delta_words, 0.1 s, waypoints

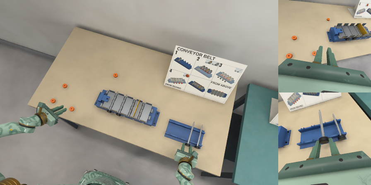R 272 1142 128, 28 64 72, 93 0 -36, 29. L -435 1042 324, 50 64 59, 76 0 -65, 15. Base. Camera 1219, 0 93 38, 100 0 0

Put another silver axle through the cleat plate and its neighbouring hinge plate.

R left 90 up 20 tipnear 1 cw 4 close 28 L left 1 tipaway 0 B500500500
